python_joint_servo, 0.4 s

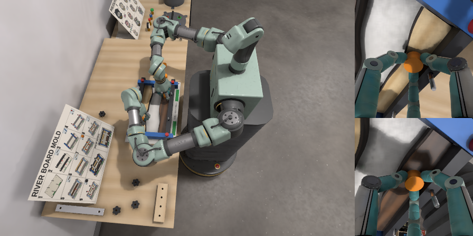R joints 86 28 -95 124 -122 102 64, 354 -83 58, -11 1 -99, -99 1 11, 25, tips 0 -20 146, 17 11 146, -18 11 146. L joints 76 26 -78 102 -143 121 93, 480 88 60, 0 -1 -100, 51 86 0, 25, tips 0 20 145, 18 -11 146, -17 -11 146. Torso joints 378. Base. Camera 228 521 1002, 4 -43 -90, -100 -7 -1
right.servo_j([1.508, 0.491, -1.665, 2.159, -2.133, 1.788, 1.119])
right.gripper.move(0.025)
right.move_thumb(0.000, -0.020, 0.146)
right.move_index(0.017, 0.011, 0.146)
right.move_middle(-0.018, 0.011, 0.146)
left.servo_j([1.328, 0.446, -1.368, 1.786, -2.490, 2.104, 1.618])
left.gripper.move(0.025)
left.move_thumb(0.000, 0.020, 0.145)
left.move_index(0.018, -0.011, 0.146)
left.move_middle(-0.017, -0.011, 0.146)
torso.move(0.378)
base.move(0.000, 0.000, 0.000)

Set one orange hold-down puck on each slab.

right.servo_j([1.508, 0.492, -1.666, 2.159, -2.131, 1.788, 1.118])
right.gripper.move(0.033)
right.move_thumb(0.000, -0.025, 0.146)
right.move_index(0.020, 0.012, 0.146)
right.move_middle(-0.021, 0.013, 0.147)
left.servo_j([1.331, 0.443, -1.369, 1.783, -2.489, 2.107, 1.618])
left.gripper.move(0.032)
left.move_thumb(0.000, 0.023, 0.145)
left.move_index(0.022, -0.012, 0.147)
left.move_middle(-0.020, -0.013, 0.146)
